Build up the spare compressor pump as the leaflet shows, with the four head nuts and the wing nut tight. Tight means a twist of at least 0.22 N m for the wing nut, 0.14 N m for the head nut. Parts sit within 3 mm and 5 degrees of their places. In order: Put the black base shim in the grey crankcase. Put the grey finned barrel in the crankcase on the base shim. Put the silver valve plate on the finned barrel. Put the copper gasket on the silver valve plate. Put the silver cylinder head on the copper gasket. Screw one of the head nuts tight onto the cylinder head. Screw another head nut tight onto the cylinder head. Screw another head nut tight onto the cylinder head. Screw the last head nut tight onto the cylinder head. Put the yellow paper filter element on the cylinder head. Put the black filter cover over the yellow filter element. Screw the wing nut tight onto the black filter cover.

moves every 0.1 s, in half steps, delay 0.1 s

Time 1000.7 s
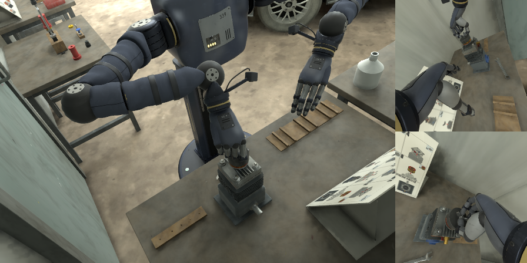C548 R502664369501600497527496404003t516533607i519559608m507544565r490542558l478542553e415612378 L555666416486598487550518585096t515514622i521391623m504391624r487391621l472393600e621623507

Rt500493500i499508499m500500502r500500502l501499502
Rt500496500m500499506r500498503l501498503
Rm500500506r500497504l500499502
Rt501500500m499500506r500498503l501498503
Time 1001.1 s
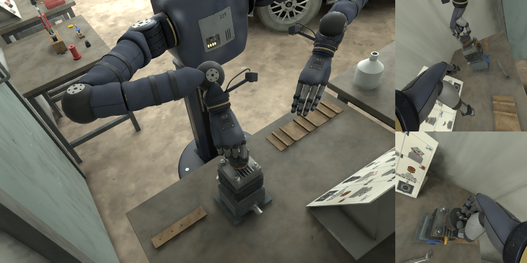C548 R502664369501600497527496404014t516526607i518566607m507544567r490541560l479540554e415612378 L555666416486598487550518585096t515514622i521391623m504391624r487391621l472393600e621623507

Rr500500502
Rm500500503r500500502l501499503
Rr500500502
Rm500500501
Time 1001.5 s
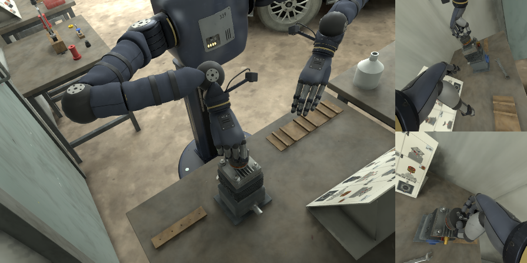C548 R502664369501600497527496404014t517526607i518568607m506544574r490539564l479538558e415612378 L555666416486598487550518585096t515514622i521391623m504391624r487391621l472393600e621623507

Rr500501501l500500501
Rr500501501
R500498500r500501501l500501501
R500496500
R500490500r500500501
R500486500
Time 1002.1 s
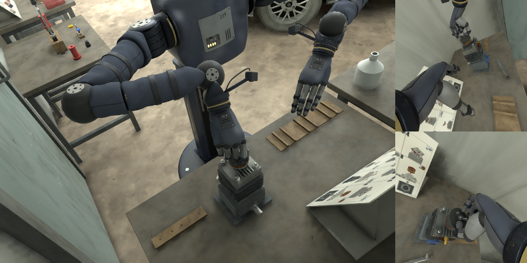C548 R502663369501600497527496404014t517526607i518568607m506544574r490540566l479539559e415611378 L555666416486598487550518585096t515514622i521391623m504391624r487391621l472393600e621623507

R500484500501492502500
R500488500501480502500
R500492500501472502500
R497494499501468502500
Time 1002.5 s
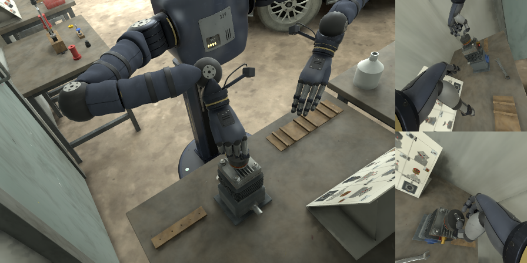C548 R502660369501600497537497407014t517526607i518568607m506544574r490540566l479539559e413611379 L555666416486598487550518585096t515514622i521391623m504391624r487391621l472393600e621623507

R499492498502466499500
R500494500502464499500
R500496500501464502500
R500494500501466502500
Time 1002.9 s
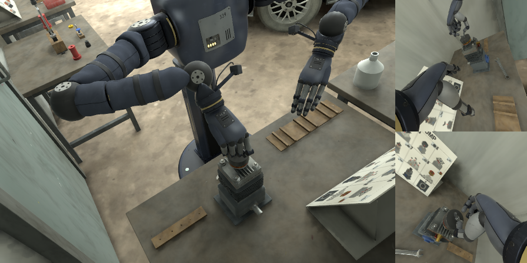C548 R502659369501600498560498420014t517526607i518568607m506544574r490540566l479539559e407612382 L555666416486598487550518585096t515514622i521391623m504391624r487391621l472393600e621623507

R501494502503468501500
R500496500503472501500e484496509
R499498498500478500500
R499498498500484500500
